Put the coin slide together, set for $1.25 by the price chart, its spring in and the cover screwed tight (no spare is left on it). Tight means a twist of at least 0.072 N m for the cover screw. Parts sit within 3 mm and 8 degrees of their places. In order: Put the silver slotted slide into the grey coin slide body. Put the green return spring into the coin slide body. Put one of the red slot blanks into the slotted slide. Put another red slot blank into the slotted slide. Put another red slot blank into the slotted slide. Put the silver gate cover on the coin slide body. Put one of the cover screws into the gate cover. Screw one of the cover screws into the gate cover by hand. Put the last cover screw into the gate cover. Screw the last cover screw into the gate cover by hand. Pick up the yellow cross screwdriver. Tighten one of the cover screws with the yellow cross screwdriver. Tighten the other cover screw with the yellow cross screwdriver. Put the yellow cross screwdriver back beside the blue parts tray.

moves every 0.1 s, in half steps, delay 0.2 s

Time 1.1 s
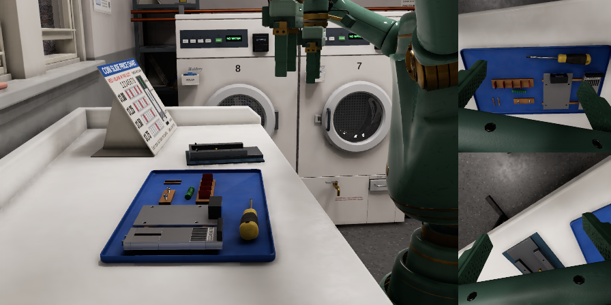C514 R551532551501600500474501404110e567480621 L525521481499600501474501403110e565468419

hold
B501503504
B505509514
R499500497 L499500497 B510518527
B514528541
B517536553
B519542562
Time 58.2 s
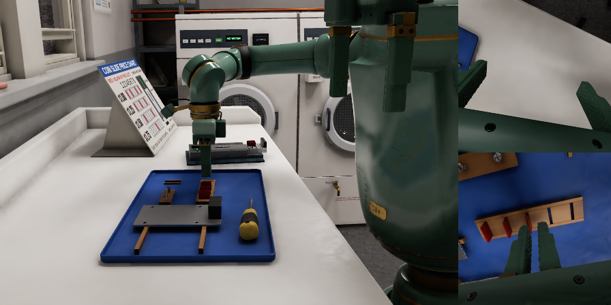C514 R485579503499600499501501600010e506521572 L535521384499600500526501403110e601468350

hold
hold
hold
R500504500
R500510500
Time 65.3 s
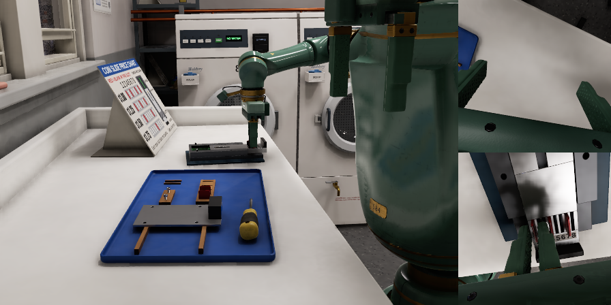C514 R514580577499600499488501599010e578513608 L535521384499600501526501403110e601468350

R502478501
R501462498e506502499
R499470497
hold
hold
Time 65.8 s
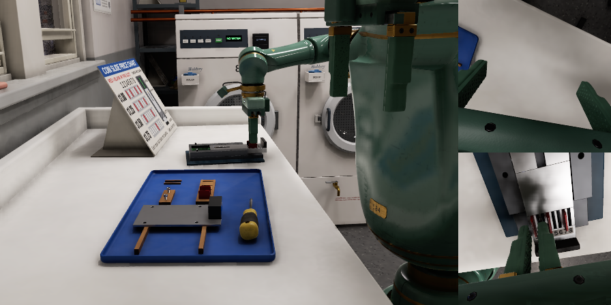C514 R515576577499600499488501599010e579513608 L535521384499600500526501403110e601468350

R502500501
R499498494500500500540
R492498461500502500540
R485500424500504500540
R481500404500504500522
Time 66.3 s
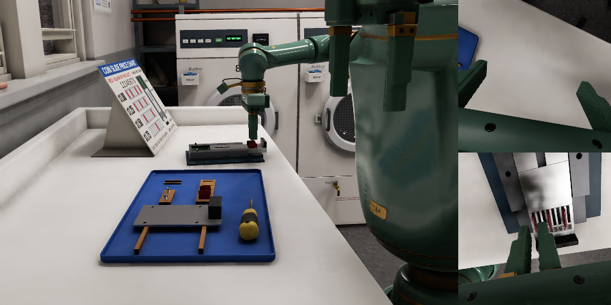C514 R514575577499600499488501599016e579513608 L535521384499600500526501403110e601468350

R480500402
R482500403500502500500
R484500404500504500500
R482498403
R480498402497502501500
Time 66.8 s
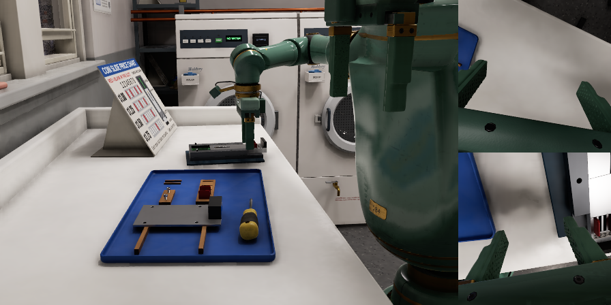C514 R510575554499600500490500600068e558515607 L535521384499600500526501403110e601468350

R480496402497504501500
R480496402e396504440
R481498400500504500500e397500431
R481500400e404500424
R480500402499502502500
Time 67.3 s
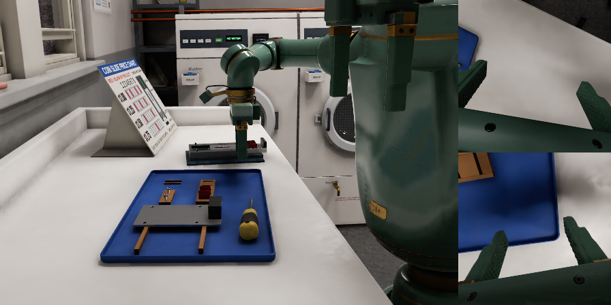C514 R505574529499600500494500600068e529517596 L535521384499600500526501403110e601468350

R479498403497502501500
R479498403497504501500
R480498402
R479498403500504500500
R481498404
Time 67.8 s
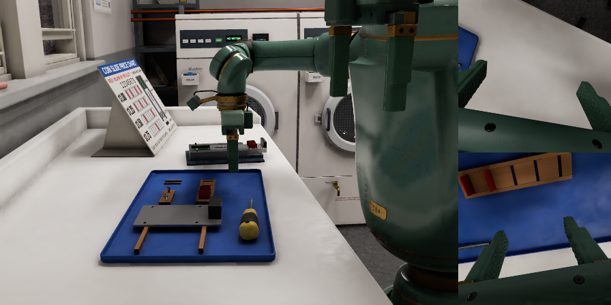C514 R499574503499600500497500600068e507518574 L535521384499600500526501403110e601468350

R481496404497504501500
R481498404
R479498403499504502500
R481498407
R487504435
